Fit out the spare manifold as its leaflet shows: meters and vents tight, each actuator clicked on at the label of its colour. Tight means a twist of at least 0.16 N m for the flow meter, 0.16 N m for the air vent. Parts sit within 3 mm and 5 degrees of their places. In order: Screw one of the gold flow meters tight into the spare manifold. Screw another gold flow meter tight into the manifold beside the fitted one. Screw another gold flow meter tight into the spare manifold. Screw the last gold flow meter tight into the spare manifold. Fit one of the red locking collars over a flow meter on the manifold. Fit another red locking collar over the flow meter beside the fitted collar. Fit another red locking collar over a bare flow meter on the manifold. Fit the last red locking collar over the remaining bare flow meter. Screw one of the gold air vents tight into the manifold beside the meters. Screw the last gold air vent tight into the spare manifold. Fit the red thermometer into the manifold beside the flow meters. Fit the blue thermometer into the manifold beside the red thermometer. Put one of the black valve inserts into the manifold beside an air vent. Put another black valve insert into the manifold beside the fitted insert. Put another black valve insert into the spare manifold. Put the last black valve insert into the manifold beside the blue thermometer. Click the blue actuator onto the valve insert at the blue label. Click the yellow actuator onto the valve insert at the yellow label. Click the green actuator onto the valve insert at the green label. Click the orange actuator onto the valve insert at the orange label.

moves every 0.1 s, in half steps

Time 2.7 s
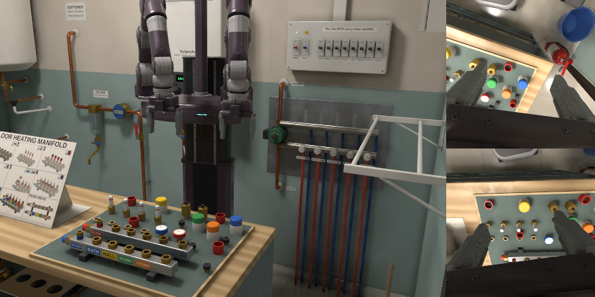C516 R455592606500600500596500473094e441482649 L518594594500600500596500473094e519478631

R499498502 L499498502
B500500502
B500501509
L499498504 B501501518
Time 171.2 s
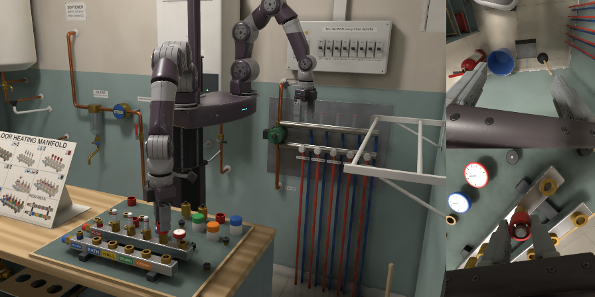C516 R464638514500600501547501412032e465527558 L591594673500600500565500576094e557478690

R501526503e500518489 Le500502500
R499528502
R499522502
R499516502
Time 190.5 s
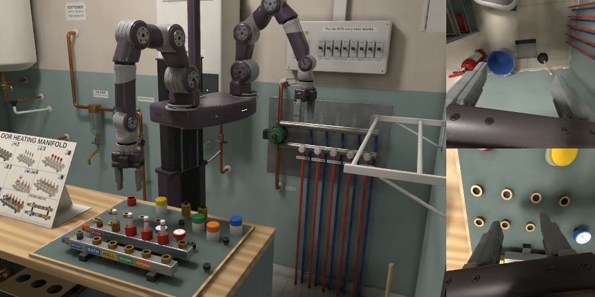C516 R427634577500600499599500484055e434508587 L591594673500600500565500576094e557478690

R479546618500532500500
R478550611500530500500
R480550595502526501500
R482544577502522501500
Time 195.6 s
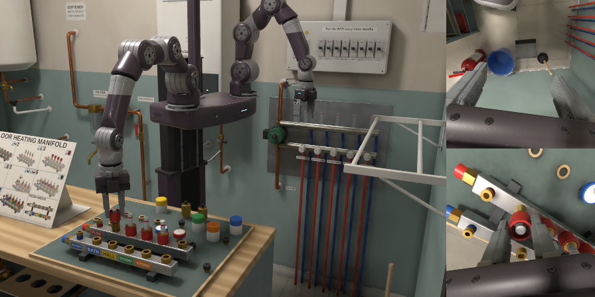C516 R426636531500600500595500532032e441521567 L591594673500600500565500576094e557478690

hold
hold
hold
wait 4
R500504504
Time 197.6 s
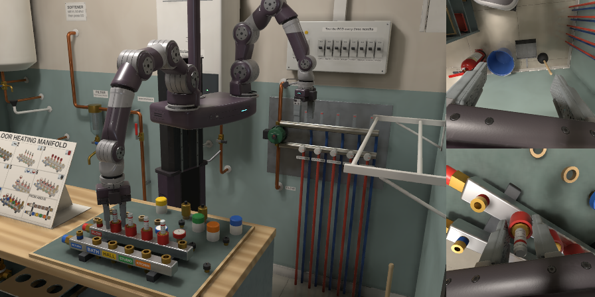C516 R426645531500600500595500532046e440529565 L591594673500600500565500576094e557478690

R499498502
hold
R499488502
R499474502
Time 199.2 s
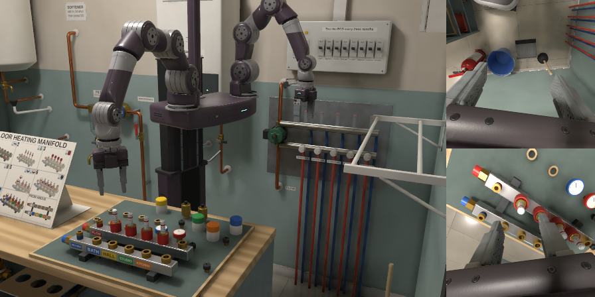C516 R425618531500600500595500532052e443508573 L591594673500600500565500576094e557478690

hold
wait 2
B503499505
B512496519
B524493537
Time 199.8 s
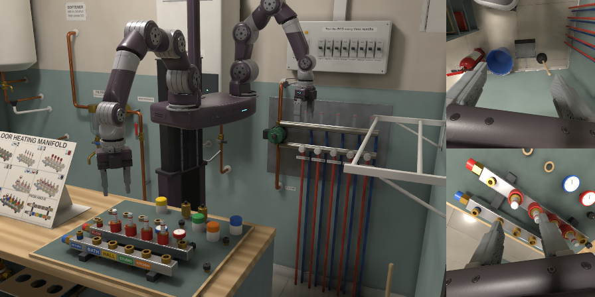C516 R431618528501600499593500536052e446508570 L591593675500600500562500578094e558478690

B533491551
B535491554
B530492547
B520494532
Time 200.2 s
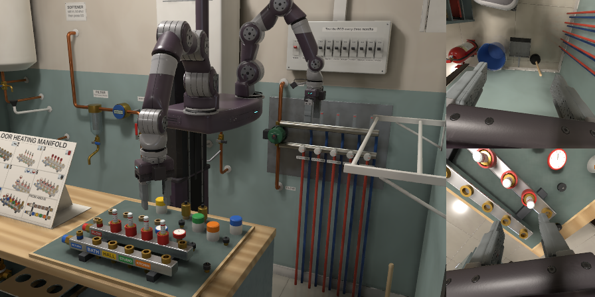C516 R464619508499600500587500548052e470508554 L601594677499600501551500586094e563478689

hold
hold
hold
hold
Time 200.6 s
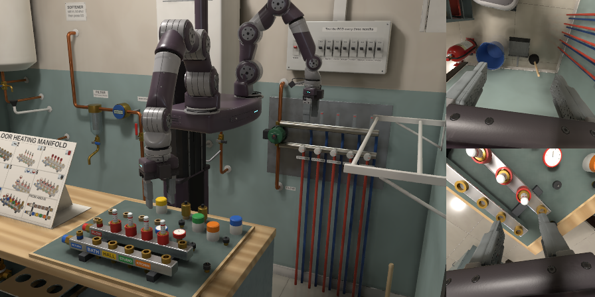C516 R463618509500600499587500549052e474507552 L599593680500600500550500587094e563478689

R508502495
hold
hold
hold
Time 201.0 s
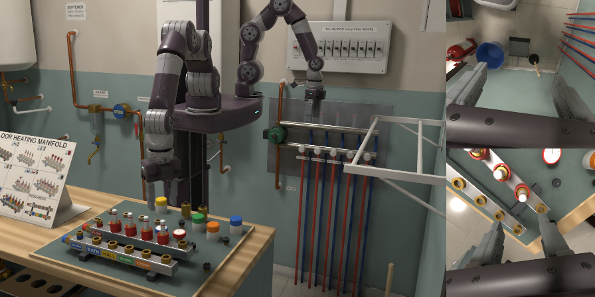C516 R465618508500600500587500549052e474508552 L601594678500600500550500587094e564478689

hold
R500490511
R506486519
R517486540
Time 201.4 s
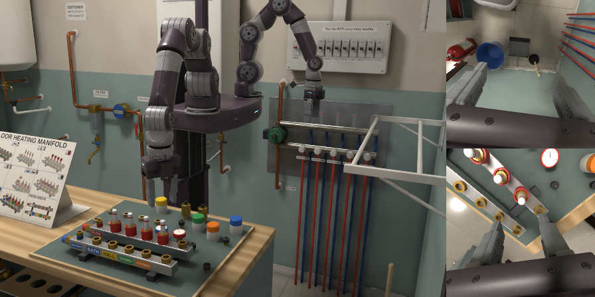C516 R465617510500600499587500549052e474506553 L600594678500600500550500587094e564478689

R528492564500498500500
R536504588
R539516606500496500503
R541524618
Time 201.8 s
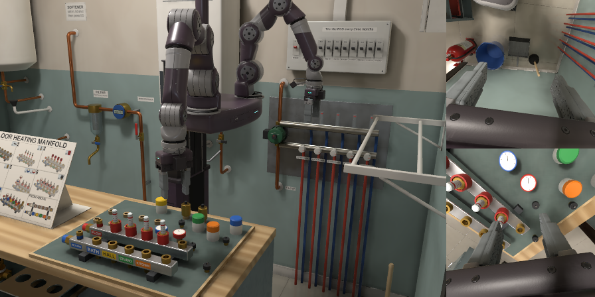C516 R473619529500600499586501551055e478500560 L600594679500600500550500587094e564478689

R545530621503498499496
R545536621503498499500
R546540617
R544546612500496500500
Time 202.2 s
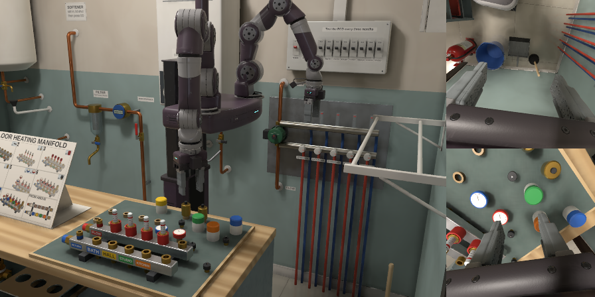C516 R482627553500600499585500552051e482500564 L600594679500600500550500587094e564478689

R542552605e530544477 Le498500499
R534554587e528556466
R526552567501498498500e524562470 Le497500501
R514544544e514552484 Le502500501
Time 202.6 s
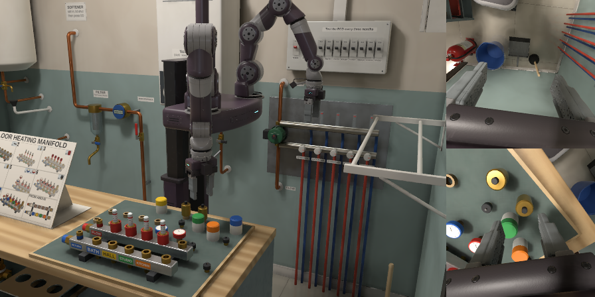C516 R489638570500600499584501554051e489511559 L600594679500600500550500587094e563479689

R505530526
R500518511
R500510504
hold
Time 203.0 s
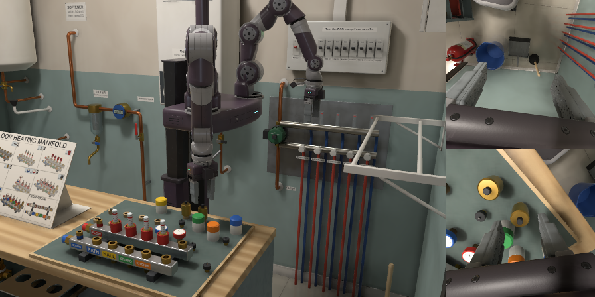C516 R489642572500600499584500554051e490516557 L600594679500600500550500587094e564478689

hold
hold
R497512501
R498528499
R496542500
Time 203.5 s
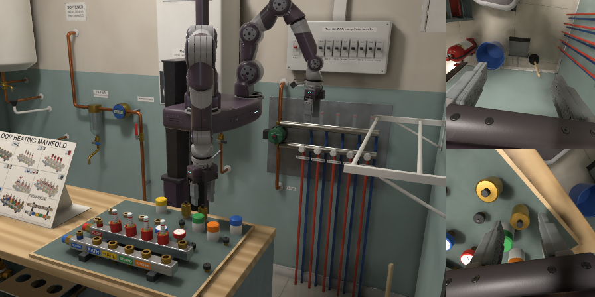C516 R489645572500600499584500554051e489520556 L600594679500600500550500587094e564478689

R496544500
R497536501
R500522500500500500460
R500508500500500500460
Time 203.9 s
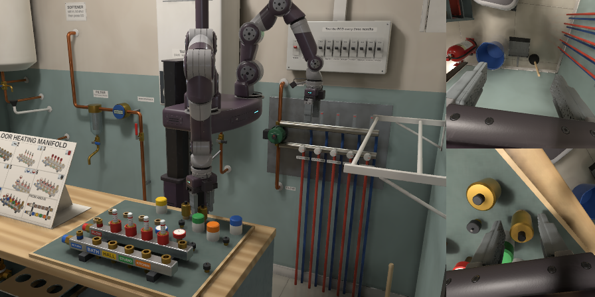C516 R489653571500600500584500554036e489528554 L600594678500600500550500587094e564478689

R499502502500500500464
R499500502
R499498502
R499488502
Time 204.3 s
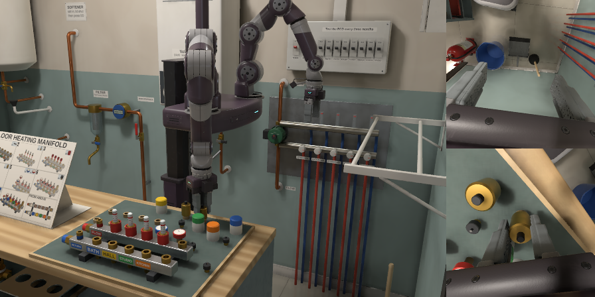C516 R489653571500600500584500554031e489528554 L600594679500600500550500587094e564478689

R500474500
R500450496500496500500
R499434487500492500500
R494428464500478500500
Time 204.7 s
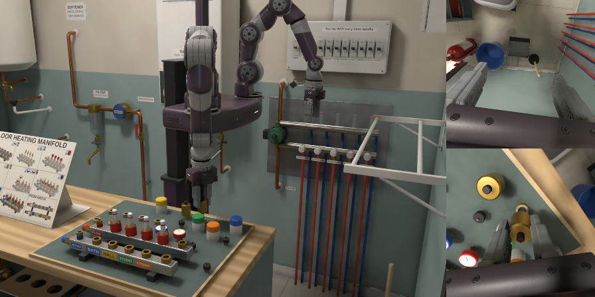C516 R489644570500600500583500556031e489518556 L600594679500600500550500587094e564478689

R488434434500462500500
R481446401500448500500
R477460378502438501500
R475472367500432500500e485488484
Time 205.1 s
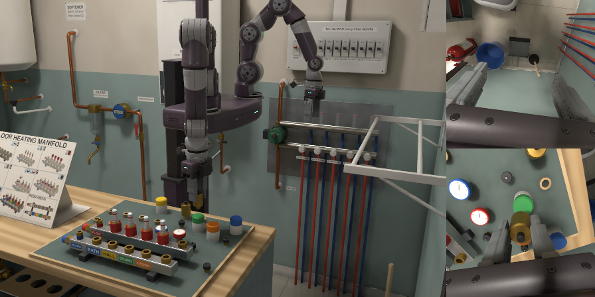C516 R485633552500600500559500581031e485506558 L600594679500600500550500587094e564478689

R477482366498430499500e486506480 Le500500500
R479488366498428499500
R479494373497430501500
R481504386497438501500
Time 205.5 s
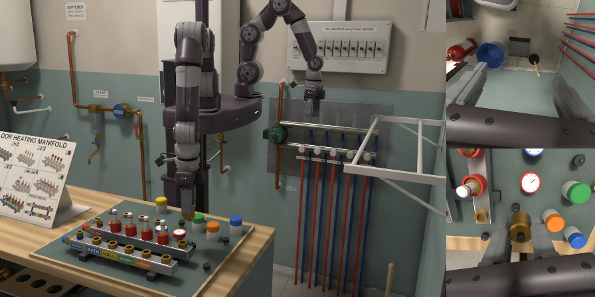C516 R481630524501600501512499599030e483510552 L600594679500600500550500587094e564478689

R484514406497448501500
R488518434497464501500
R491518460496478500500
R496514483
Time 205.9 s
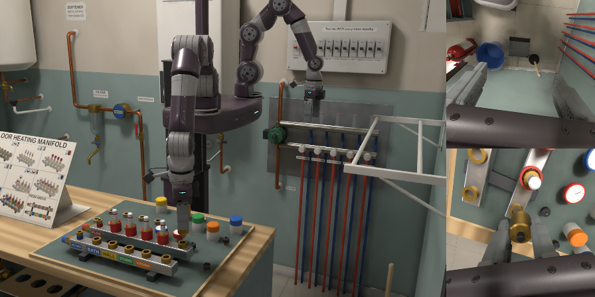C516 R478634508500600501484499599030e482518546 L600594678500600500550500587094e564478689

R497508497498496499500
R499502502
hold
hold
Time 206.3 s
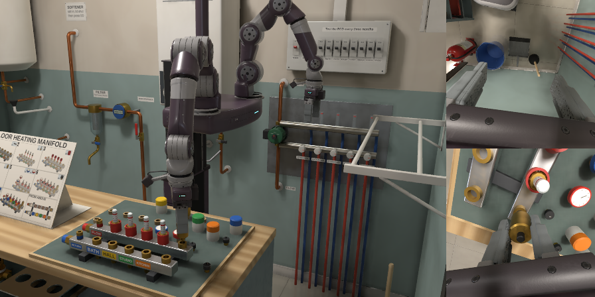C516 R478635507500600500482500598030e481520545 L600594679500600500550500587094e564478689

R499502502
R500506500
R500510500
R499510502
